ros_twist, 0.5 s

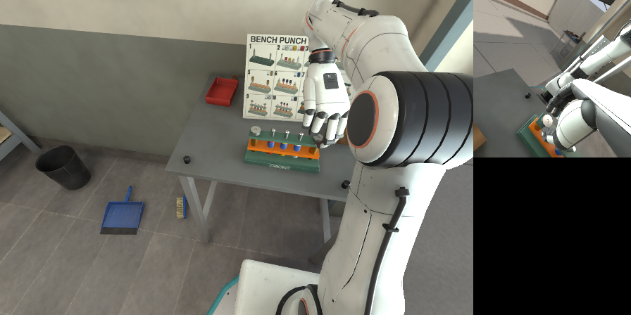R 515 19 138, 0 1 -100, -95 -30 0, 37, tips 21 37 176, 34 95 178, 9 95 178, -14 57 94, -30 55 85. Base. Camera 16 171 597, 62 12 -78, 19 -98 0

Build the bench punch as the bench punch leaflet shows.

twist: {linear: {x: 0.001, y: 0.001, z: 0.028}, angular: {x: 0.00, y: 0.00, z: 0.86}}
gripper: {position: 0.037}
thumb: {thumb_x: 0.000, thumb_y: 0.000, thumb_z: 0.000}
index: {index_x: 0.000, index_y: 0.000, index_z: 0.000}
middle: {middle_x: 0.000, middle_y: 0.000, middle_z: 0.000}
ring: {ring_x: 0.000, ring_y: 0.000, ring_z: 0.000}
little: {little_x: 0.000, little_y: 0.000, little_z: 0.000}
cmd_vel: {linear: {x: 0.000, y: 0.000}, angular: {z: 0.000}}
